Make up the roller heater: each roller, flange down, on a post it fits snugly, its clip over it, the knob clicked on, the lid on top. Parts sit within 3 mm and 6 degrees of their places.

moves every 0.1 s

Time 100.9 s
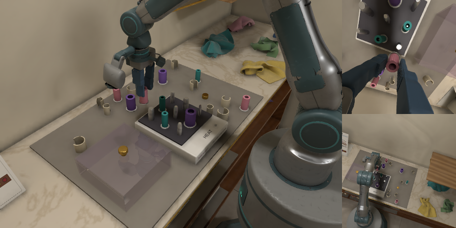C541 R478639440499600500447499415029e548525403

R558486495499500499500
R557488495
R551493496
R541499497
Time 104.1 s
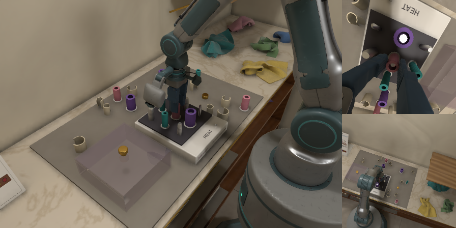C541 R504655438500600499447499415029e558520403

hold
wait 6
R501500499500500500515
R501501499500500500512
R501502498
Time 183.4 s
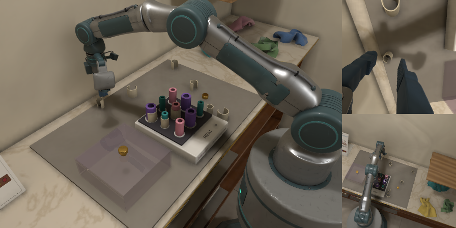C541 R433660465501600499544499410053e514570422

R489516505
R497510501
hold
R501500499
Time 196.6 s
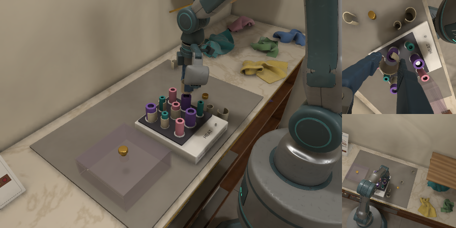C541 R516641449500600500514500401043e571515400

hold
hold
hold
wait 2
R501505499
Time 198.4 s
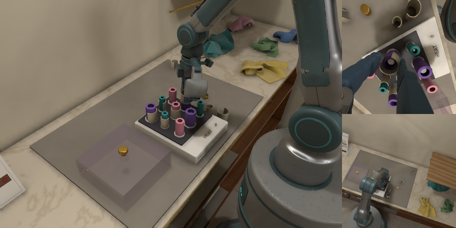C541 R516654449499600499514500401043e564519406

R501520499
R501514499
hold
R501501499
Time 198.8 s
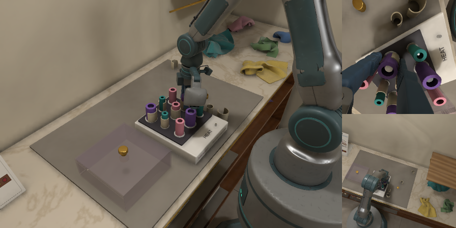C541 R516661449499600500514500401043e561521409

hold
hold
hold
R500499499500500500514
R500499499500500500510
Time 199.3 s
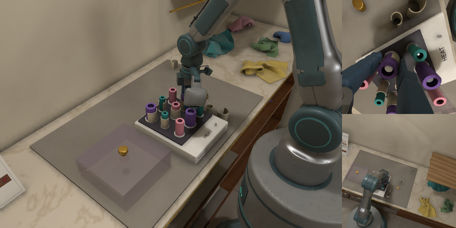C541 R516661449499600500514500401044e561521409

R501499498
hold
R501497499
R500489499
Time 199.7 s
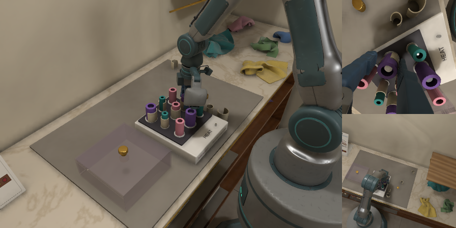C541 R516660449499600499514500401053e561521409

R501479498
R501469499500501500500
R502466505500503500500
R504472521500506500500
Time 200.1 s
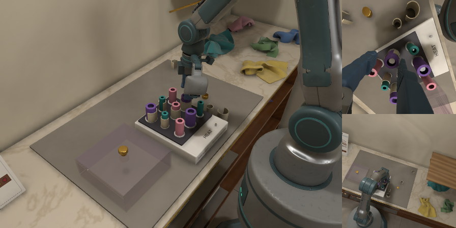C541 R517648450498600500511500401053e567517404

R507484537500509499500
R509497550500511499500
R509506555500513499500
R510513556501514499500
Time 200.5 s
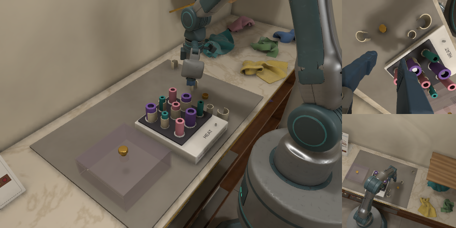C541 R520648471499600499495499400053e566520413

R510517556501515499500
R510520554501515500500
R509522551501514500500
R508524543502511500500
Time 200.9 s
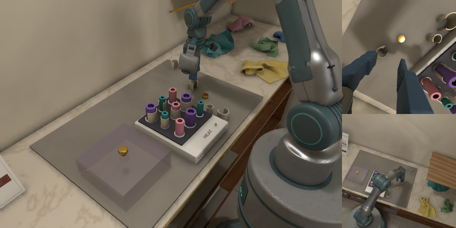C541 R524657493500600499475499403053e563530429

R505524533502508499500
R503520518502505500500
R501515506501502500500
R501507499
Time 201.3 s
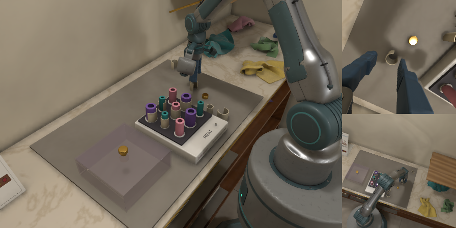C541 R525665500500600499469500405053e561537438

hold
hold
R501499499
hold
R500502499
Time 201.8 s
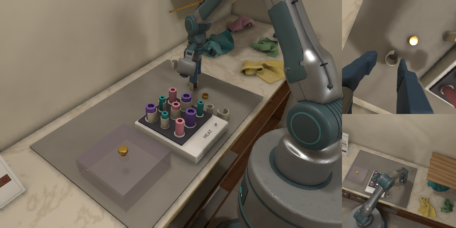C541 R525665500500600500469500405053e561537438

R500507498
R500513499
R501516499
R501515500
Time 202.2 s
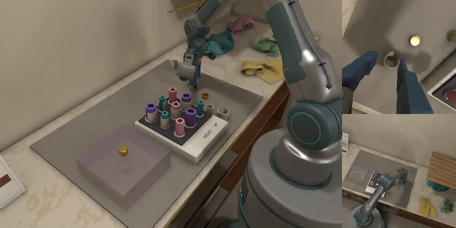C541 R525670500500600500469500405053e560540440

R501511499
R501506500
hold
hold
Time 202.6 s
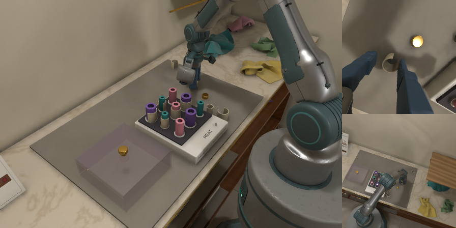C541 R525674500500600500469500405053e559541442

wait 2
R500498499500500500460
R500498499500500500460
R501499499500500500460
R501499499500500500460
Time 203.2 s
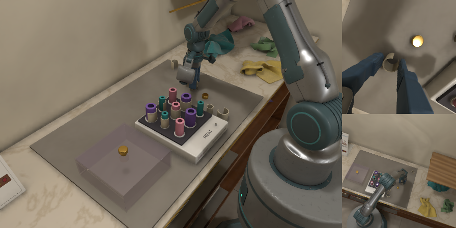C541 R525673500500600500469500405035e559541442

R501499499500500500490
R500498499500500500490
R501497499500500501490
R501490499
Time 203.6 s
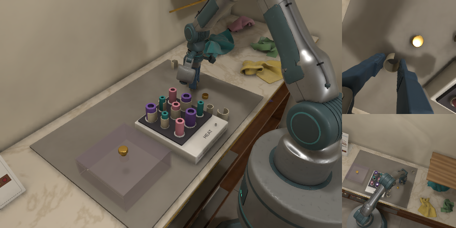C541 R525673500500600500469500405035e559541442

R501480497501499500500
R498467487501497500500
R496459476500496500500
R495458464500494500500
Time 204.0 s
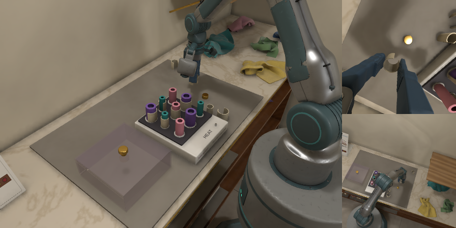C541 R524660494500600501473501404035e562534434

R493463457499493499500
R492468452499492499500
R492472450499492500500
R492475448499492500500
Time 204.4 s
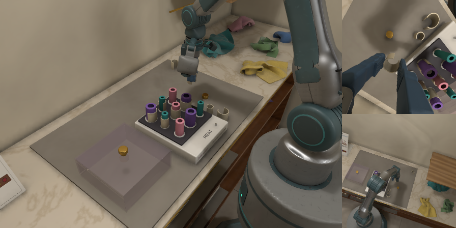C541 R520648475500600501484501401035e565523418

R491477446499492500500
R491479445499492500500
R491481445499492500500
R491482445499491500500
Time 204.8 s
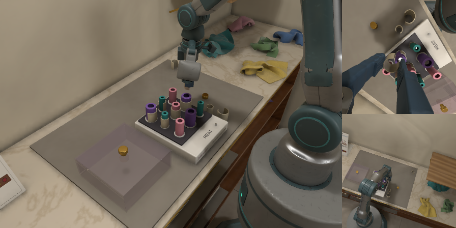C541 R516639453500600501495501400035e570516403

R491484444499491500500
R491486443499492500500
R491489443499492500500
R490493444498493500500
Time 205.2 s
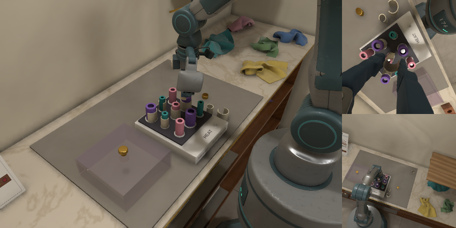C541 R512635431501600501507501400035e575512391

R491498447498494500500
R493506458499495500500
R495513470499496500500
R498516484
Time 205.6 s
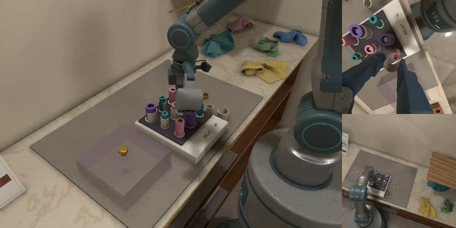C541 R509638415501600501513500401035e576512386

R499514494
R501507499
hold
R501499500
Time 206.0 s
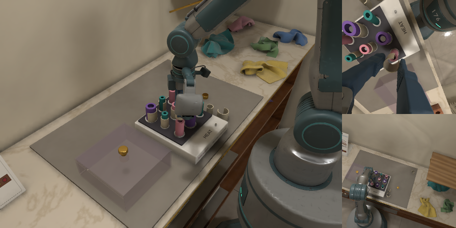C541 R509641415501600500513500401035e574512387

hold
hold
hold
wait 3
R500504499500500501500
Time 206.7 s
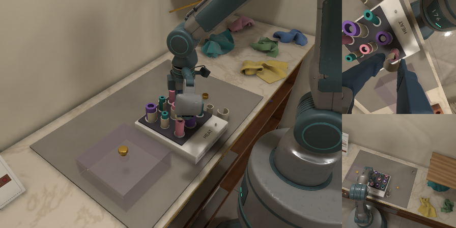C541 R509641415501600500513500401035e573512387

R500509500500500502500
R500511500
R501508500
R501506499
